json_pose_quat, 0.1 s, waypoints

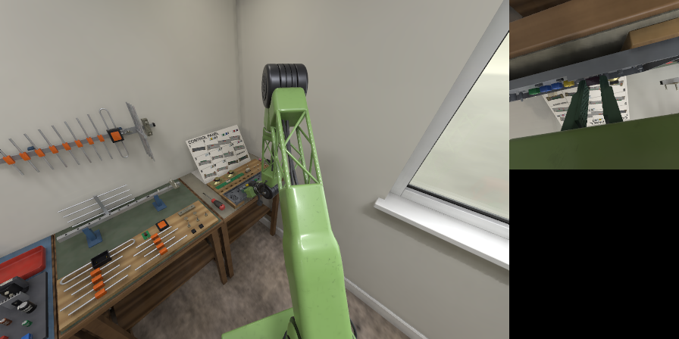R 788 14 21, 72 41 -56, -50 87 0, 20. Base. Camera 25 170 701, 79 -23 -56, -28 -96 0
{"arm": {"position": [0.788, 0.014, 0.021], "rotation": [0.453, -0.227, 0.854, 0.122], "gripper": 0.020}, "base": [0.000, 0.000, 0.000]}

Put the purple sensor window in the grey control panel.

{"arm": {"position": [0.788, 0.013, 0.023], "rotation": [0.389, -0.234, 0.885, 0.102], "gripper": 0.012}}
